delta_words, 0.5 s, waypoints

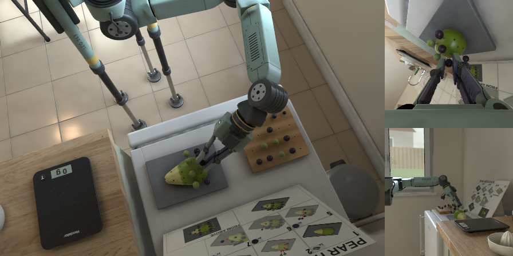R -12 750 163, -61 65 -46, 78 38 -50, 16. Base. Camera 1699, -6 94 32, 100 6 0

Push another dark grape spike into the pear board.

R left 4 down 8 near 2 tipaway 0 close 4 B500500500
